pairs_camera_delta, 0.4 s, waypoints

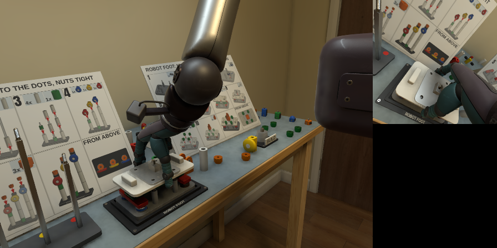R -69 105 539, 0 95 31, -68 -22 70, 89, tips 15 -3 125, 23 102 125, 6 100 126, -10 42 56, -22 41 51. Base. Camera 329, -6 -95 -31

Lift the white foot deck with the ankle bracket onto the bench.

position x=+0 y=-26 z=-6 rotation rx=-0.2 ry=+2.4 rz=+0.9 grip=-14 thumb thumb_x=+1 thumb_y=+32 thumb_z=+0 index index_x=-1 index_y=-15 index_z=+3 middle middle_x=+0 middle_y=-16 middle_z=+0 ring ring_x=+0 ring_y=+0 ring_z=+0 little little_x=+0 little_y=+0 little_z=+0 | base forward=+0 left=+0 turn_left=+0.0
